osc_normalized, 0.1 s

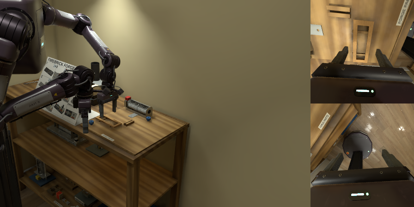R 288 -107 188, 0 0 -100, 0 -100 0, 110. L 400 220 73, 0 1 -100, -79 -62 -1, 78. Base. Camera 312 -1205 776, 21 89 -41, 98 -21 6

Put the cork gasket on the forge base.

[0.000, 0.000, 0.000, 0.000, 0.000, 0.000, -1.00, 0.001, -0.001, -0.019, 0.000, 0.000, 0.000, -0.42, 0.000, 0.000, 0.000]
